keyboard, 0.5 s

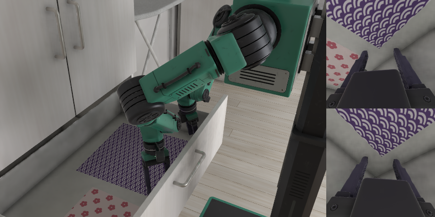R 127 803 1066, 21 98 7, -34 0 94, 55. L -10 803 776, 10 95 -29, 94 0 35, 56. Camera 1369, 0 53 85, 100 0 0

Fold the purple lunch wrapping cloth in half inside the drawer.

R> a1 f4 w1 L> f5 s1
